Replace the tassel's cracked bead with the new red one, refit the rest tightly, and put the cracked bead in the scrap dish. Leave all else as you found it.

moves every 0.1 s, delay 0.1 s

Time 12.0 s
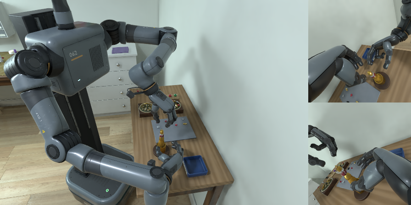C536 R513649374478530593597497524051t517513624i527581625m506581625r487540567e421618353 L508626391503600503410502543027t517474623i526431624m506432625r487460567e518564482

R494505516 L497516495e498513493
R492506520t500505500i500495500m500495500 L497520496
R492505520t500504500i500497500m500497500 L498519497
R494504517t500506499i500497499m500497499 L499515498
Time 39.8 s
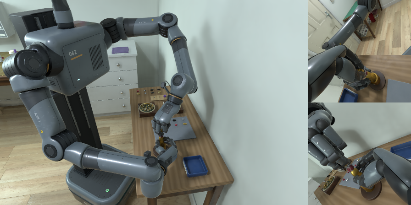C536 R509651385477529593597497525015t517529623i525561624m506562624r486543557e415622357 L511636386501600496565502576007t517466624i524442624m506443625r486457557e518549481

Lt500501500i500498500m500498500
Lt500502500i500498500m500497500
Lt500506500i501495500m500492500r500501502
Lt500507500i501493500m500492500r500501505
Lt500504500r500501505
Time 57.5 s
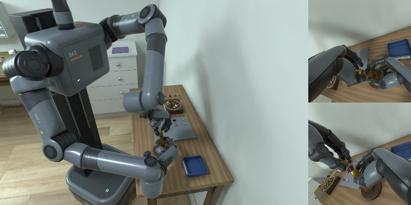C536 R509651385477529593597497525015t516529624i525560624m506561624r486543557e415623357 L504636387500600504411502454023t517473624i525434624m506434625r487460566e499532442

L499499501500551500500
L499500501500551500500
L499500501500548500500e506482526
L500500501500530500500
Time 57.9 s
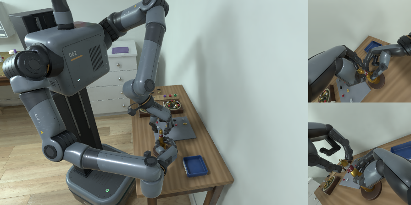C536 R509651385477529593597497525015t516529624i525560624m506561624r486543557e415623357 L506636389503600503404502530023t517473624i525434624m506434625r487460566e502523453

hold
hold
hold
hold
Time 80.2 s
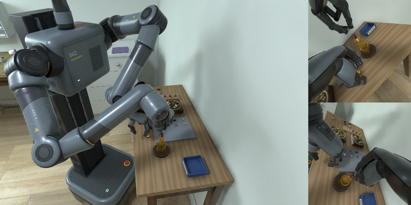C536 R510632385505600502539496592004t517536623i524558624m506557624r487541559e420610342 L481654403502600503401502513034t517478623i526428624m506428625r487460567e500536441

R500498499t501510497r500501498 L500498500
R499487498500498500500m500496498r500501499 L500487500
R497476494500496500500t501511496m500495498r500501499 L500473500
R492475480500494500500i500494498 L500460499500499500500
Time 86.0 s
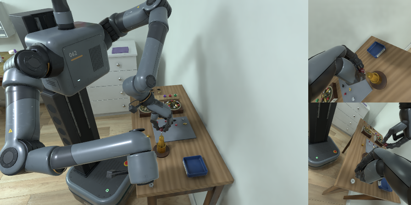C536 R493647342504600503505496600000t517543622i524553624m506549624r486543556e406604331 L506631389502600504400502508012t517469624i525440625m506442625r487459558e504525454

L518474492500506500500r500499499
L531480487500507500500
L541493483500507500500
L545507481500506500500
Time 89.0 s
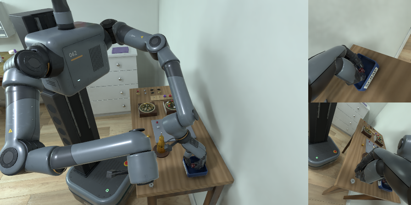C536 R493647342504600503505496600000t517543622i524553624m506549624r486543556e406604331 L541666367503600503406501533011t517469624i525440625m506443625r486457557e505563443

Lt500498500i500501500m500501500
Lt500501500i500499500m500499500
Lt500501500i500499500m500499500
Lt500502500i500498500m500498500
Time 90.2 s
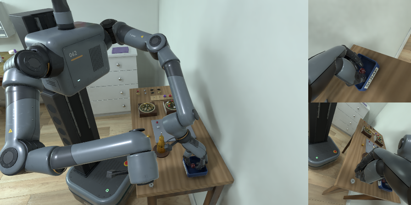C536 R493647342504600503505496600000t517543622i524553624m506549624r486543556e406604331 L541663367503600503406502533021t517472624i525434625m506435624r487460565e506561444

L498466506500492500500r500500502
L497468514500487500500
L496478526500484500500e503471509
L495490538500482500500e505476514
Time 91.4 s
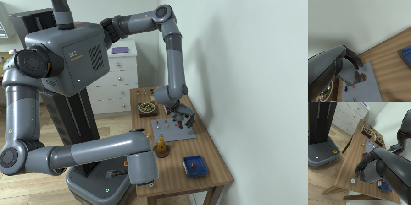C536 R493647342504600504505496600000t517543622i524553624m506549624r486543556e406604331 L533649413500600503408502460021t517472624i525434625m506435624r487460566e513537465

L495501549501481500500
L495501549501481500500
L494501548500481501500
L494500548500480501500
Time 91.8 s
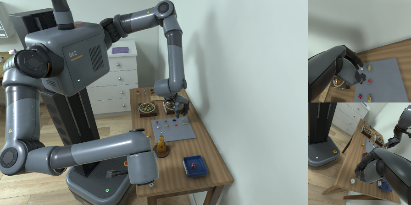C536 R493647342504600504505496600000t517543622i524553624m506549624r486543556e406604331 L530649433499600503423501436021t517472624i525434625m506435624r487460566e515535477

L494500548501480500500e500494526
L493500548501481500500e500499532
L493499548501481500500e499504540
L494500548501481500500e497505541
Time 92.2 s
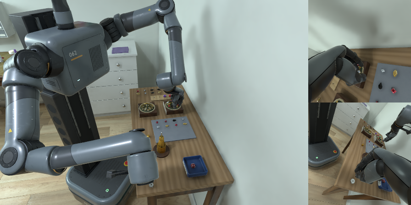C536 R492647342504600504505496600000t517543622i524553624m506549624r486543556e406604331 L528649453498600503445502416021t517472624i525434625m506435624r487460566e515534492

L495501548500481501500e494507543
L494500547500481501500e491508542
L494500547501481500500e487508545
L494500546501482500500e485507541
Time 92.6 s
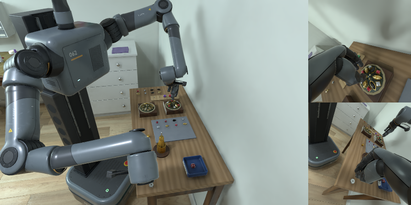C536 R493647342504600503505496600000t517543622i524553624m506549624r486543556e406604331 L525649472497600502472501404021t517472624i525434625m506435624r487460566e511538511

L494500544501482500500e484504535
L494501542500482500500e481506535
L495505536500484500500e484508528
L497508529500486500500
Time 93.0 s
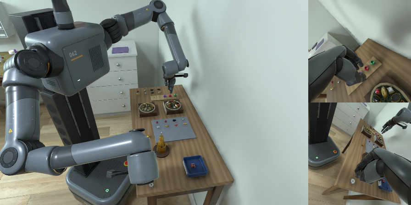C536 R493647342504600503505496600000t517543622i524553624m506549624r486543556e406604331 L524650490497600501498501400021t517472624i525434625m506435624r487460566e503540526

L499511518501488500500
L499512508501492500500
L500507503500496500500
hold
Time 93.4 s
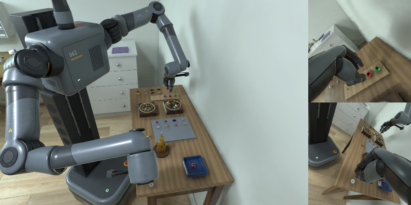C536 R493647342504600503505496600000t517543622i524553624m506549624r486543556e406603331 L524654495496600501511502401021t517472624i525434625m506435624r487460566e503542527

hold
hold
L501508499t500503500i500498500m500498500
L503517498t500504500i500496500m500496500
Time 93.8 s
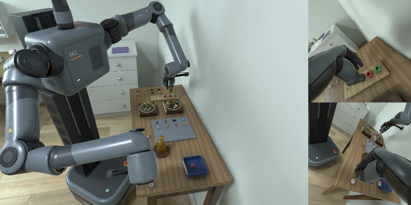C536 R492647342504600503505496600000t517543622i524553624m506549624r486543556e406603331 L524655495497600501511502401022t517472624i525434625m506434624r487460566e503543527

L503520499
L502519500
L500515500
L500511500
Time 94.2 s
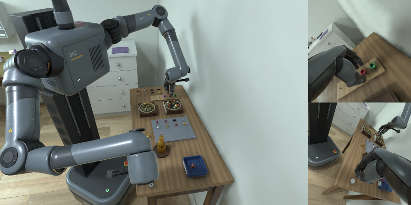C536 R493647342504600503505496600000t517543622i524553624m506549624r486543556e406603331 L525663494496600501511502401029t517476624i526430625m506431624r487460566e507547523

L500506500
hold
hold
L499500500t500495500i500504500m500502500
Lt500493500i499506500m500505500
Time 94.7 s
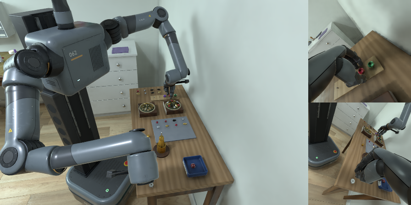C536 R493647342504600503505496600000t517543622i524553624m506549624r486543556e406603331 L525665494497600501511502401028t517475624i526431625m506431624r487460566e507548522

hold
Lt500494500i499506500m500505500
L500500500t500495500i499506500m500505500
Lt500500499i499506499m500505500
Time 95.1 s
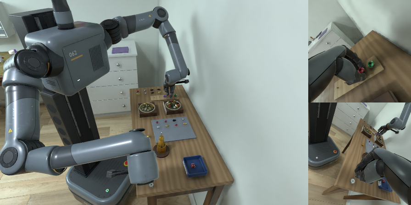C536 R493647342504600503505496600000t517543622i524553624m506549624r486543556e406603331 L525665494497600501511502401015t517469624i525437625m506437624r487460566e507548522

Lt500500499i500501499m500505500
L500501500m500505500
Lm500505500
L500500500i500501500m500500499
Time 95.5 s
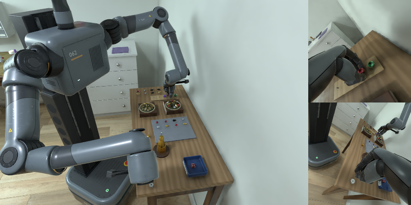C536 R493647342504600503505496600000t517543622i524553624m506549624r486543556e406603331 L525665494497600501511502401014t517470624i525438625m506442625r487460566e507548522

L500497500t501495499i500503499m500501499
L500493500t501491498i500505499m500502498r500500497
L500490500t500493498i500504499
L500489500t500493498m500503499r500500497
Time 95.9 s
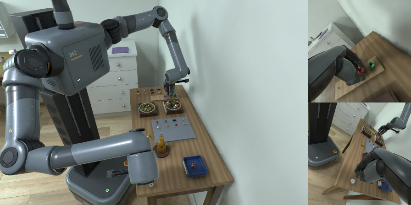C536 R493647342504600503505496600000t517543622i524553624m506549624r486543556e406603331 L525662494497600501511502401012t517469623i525438625m506442624r487460564e506546523

L499493500i500504499r500500497
L500497500i500505499r500500497
hold
Lt501493498r500500497
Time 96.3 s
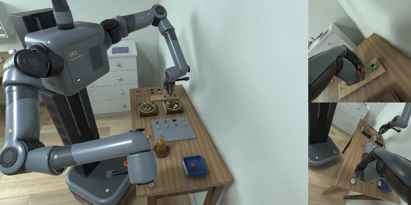C536 R493647342504600503505496600000t517543622i524553624m506549624r486543556e406603331 L525661494497600501511502401012t516469623i525439625m506442624r487460561e506546524

R502500501 L500498500t501492498
R510502506 L499486498500505500500m500504498r500499497
R521505513 L499474495500511500500
R530506519 L497469487500516500500t501491498i500506498e491483505
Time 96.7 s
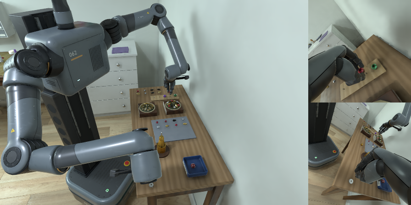C536 R497648345504600504505496600000t517543622i524553624m506549624r486543556e411604332 L524655493497600501503501400012t516469623i525439625m506442624r487459558e503543527

R534507522 L496470477500518500500t501490498r500499499
R533508521 L495477467501518500500
R531507519 L493483459501519501500r500499499
R526506516 L492487453500519501500r500499499
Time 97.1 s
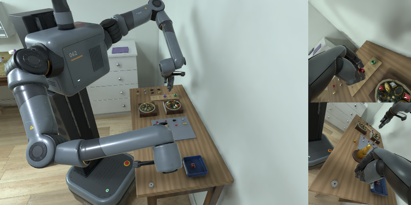C536 R512651354504600504504496600000t517543622i524553624m506549624r486543556e425604338 L521644481497600503475502403011t516468623i525439625m506442624r487458557e504538523

R521505513 L492490451500519500500
R516503510 L492490450500519500500
R511502507 L491490450500518500500
R506501504 L491490450499518500500e512495462
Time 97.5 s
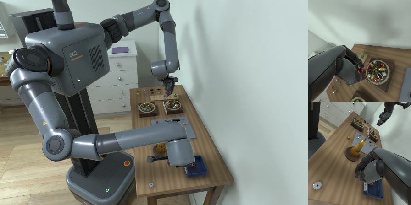C536 R519653359504600503505496600000t517543622i524553624m506549624r486543556e432602342 L517639460498600504449502414011t516468623i525439625m506442624r486457556e511537508

L492490449499519500500e509494461
L492490450500519500500
L492491451500519500500
L492490450499519500500
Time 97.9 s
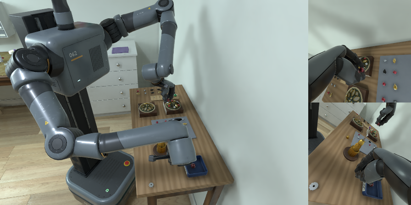C536 R520653359504600503505496600000t517543622i524553624m506549624r486543556e432602342 L514635439499600505426502433011t516468623i525439625m506442624r486457556e515535491

L492490450499518500500
L491490451499518500500
L491490450500519500500
L492490450500519500500
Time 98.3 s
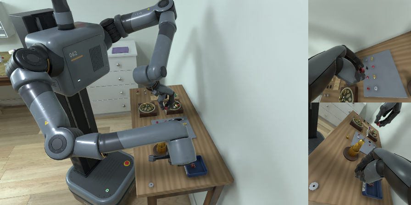C536 R520653359504600503505496600000t517543622i524553624m506549624r486543556e432602342 L510631418500600505410502456011t516468623i525438625m506443624r486457556e514534476

L492490451499519500500
L492492454499518500500
L493494459499517500500e493497476
L493498465499515500500
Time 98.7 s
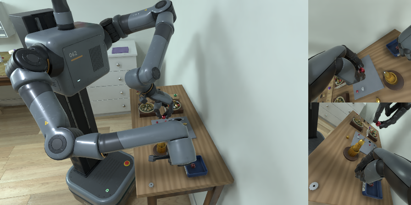C536 R520653359504600503505496600000t517543622i524553624m506549624r486543556e432602342 L507627399501600505402502482011t516468623i525438625m506443624r486457556e511533464

L494502472499514500500
L497508482499511500500
L499510492499508500500
L500507498
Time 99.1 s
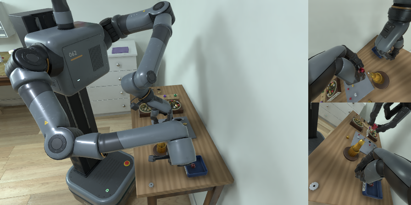C536 R520653359504600503505496600000t517543622i524553624m506549624r486543556e432602342 L506630390502600504400502499011t516468623i525438625m506443624r486457556e510535459

L500502500500502500500
hold
hold
L500503499
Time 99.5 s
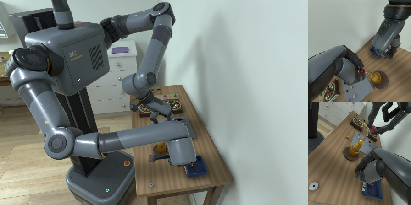C536 R520653359504600503505496600000t517543622i524553624m506549624r486543556e432602342 L506631390502600504400502501011t516468623i525438625m506443624r486457556e510535459

L500507497
L500508497t502490497i499507497m500503499
L500507499
hold
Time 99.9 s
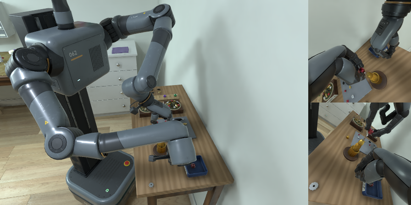C536 R520653359504600503505496600000t517543622i524553624m506549624r486543556e432602342 L506634389502600504400502501011t517468623i525438624m506443624r486457556e510537457

L500501500
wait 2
L500500500
L500501500
L500502500
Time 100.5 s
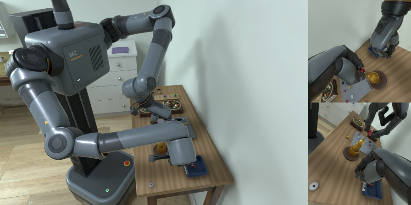C536 R520653359504600503505496600000t517543622i524553624m506549624r486543556e432602342 L506634389502600504400502501011t517468623i525438624m506443624r486457556e510537457

L500502500
L500502500
L500502501
hold
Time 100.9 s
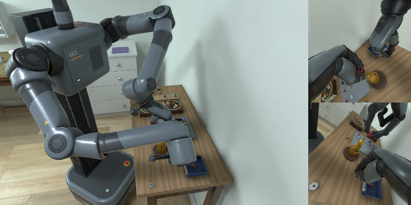C536 R520653359504600503505496600000t517543622i524553624m506549624r486543556e432602342 L506635389502600504400502501011t517468623i525438624m506443624r486457556e510538457

hold
L500500500
hold
L500501500
L500503500
L500506500
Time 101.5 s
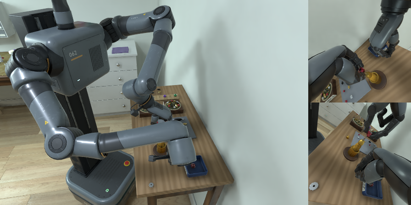C536 R520653359504600503505496600000t517543622i524553624m506549624r486543556e432602342 L506636389502600504400502501011t517468623i525438624m506443624r486457556e510538456

L500508500
L500509500
L500509500
L500508500
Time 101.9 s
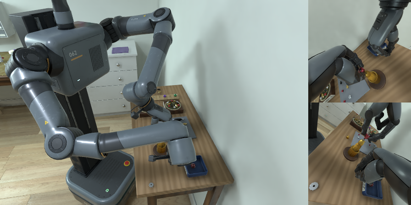C536 R520653359504600503505496600000t517543622i524553624m506549624r486543556e432602342 L506639389502600504400502501011t517468623i525438624m506443624r486457556e510540455

L500507500
L499505500
hold
hold
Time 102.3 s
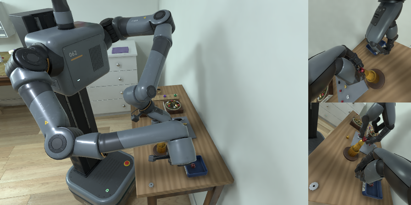C536 R520653359504600503505496600000t517543622i524553624m506549624r486543556e432602342 L506642389502600504400502501011t517468623i525438624m506443624r486457556e510542455

hold
Lt501495499i500503499m500501500
Lt500499500i500501500m500501500
Lt500501500i500499500m500499500
Lt500502500i500498500m500498500
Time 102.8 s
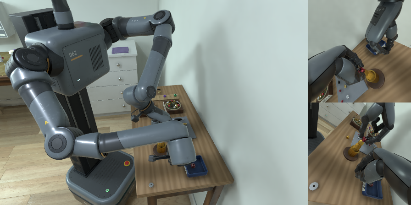C536 R520653359504600503505496600000t517543622i524553624m506549624r486543556e432602342 L506642389502600504400502501013t517469624i525438624m506442624r486457556e510542455

Lt500502500i500498500m500497500
Lt500503500i500497500m500497500
Lt500506500i501493500m500490500r500501504
Li500495500r500501505
